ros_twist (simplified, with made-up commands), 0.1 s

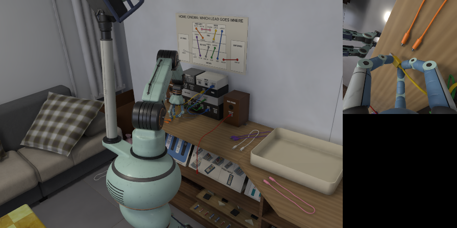R 452 329 52, -24 -1 -97, 97 4 -24, 14, tips 0 -23 144, 8 8 137, -7 8 137. Base. Camera -715 -866 923, 61 65 -45, 70 -71 -7

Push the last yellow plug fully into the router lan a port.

twist: {linear: {x: 0.001, y: -0.001, z: 0.024}, angular: {x: -0.04, y: -0.08, z: 0.22}}
gripper: {position: 0.000}
thumb: {thumb_x: 0.000, thumb_y: 0.000, thumb_z: 0.000}
index: {index_x: 0.000, index_y: 0.000, index_z: 0.000}
middle: {middle_x: 0.000, middle_y: 0.000, middle_z: 0.000}
cmd_vel: {linear: {x: 0.000, y: 0.000}, angular: {z: 0.00}}
